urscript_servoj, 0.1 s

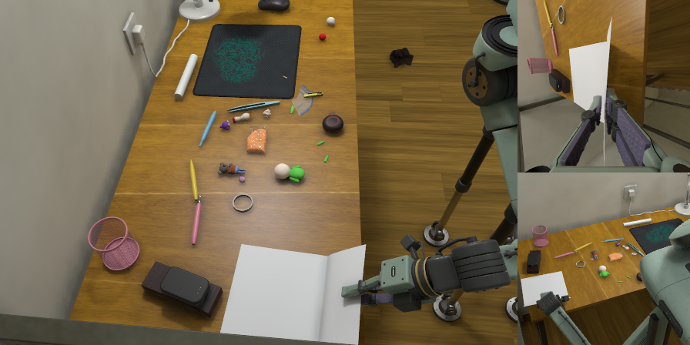R joints -114 53 52 108 -82 -92 -63, 528 448 68, 70 -6 -71, -71 6 -71, 6. Torso joints 541. Camera 615 789 888, 12 -60 -79, -99 -11 -7
servoj([-1.9915, 0.9306, 0.9096, 1.8845, -1.4238, -1.6033, -1.1060])
rq_move(241)
set_torso([0.541])

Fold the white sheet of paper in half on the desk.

rq_move(254)
